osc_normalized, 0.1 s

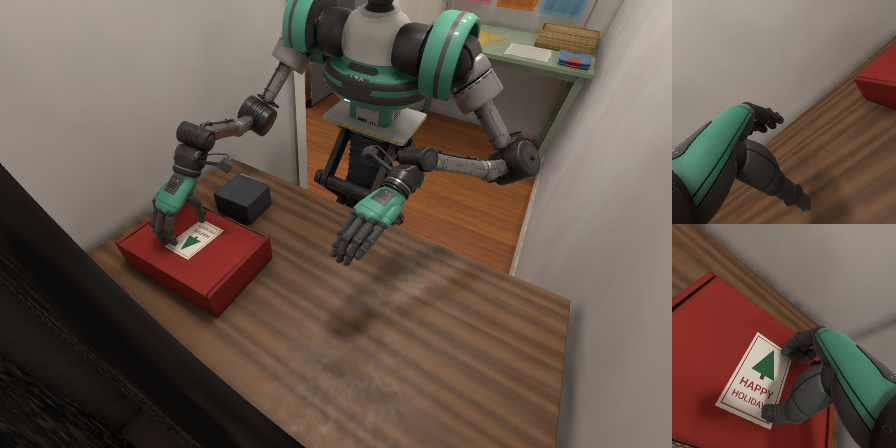R 613 -169 108, 1 0 -100, 100 1 1, 73, tips 15 3 124, 21 90 125, 4 91 125, -12 92 122, -27 89 109. L 500 223 184, 43 -6 -90, -89 14 -43, 96, tips 15 12 123, 21 -105 124, 4 -106 126, -13 -107 122, -28 -104 102. Base. Camera 912 417 694, -62 -36 -70, -53 85 4

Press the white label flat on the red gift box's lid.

[0.008, 0.025, 0.003, 0.000, 0.000, 0.000, -0.05, 0.000, 0.019, 0.000, 0.000, -0.022, 0.000, 0.000, -0.014, -0.002, 0.000, -0.017, 0.000, -0.004, -0.009, 0.003, 0.000, 0.000, 0.000, 0.000, 0.000, 0.000, -1.00, 0.000, 0.000, 0.000, 0.000, 0.000, 0.000, 0.000, 0.000, 0.000, 0.000, 0.000, 0.000, 0.000, 0.000, 0.000, 0.000, 0.000, 0.000]
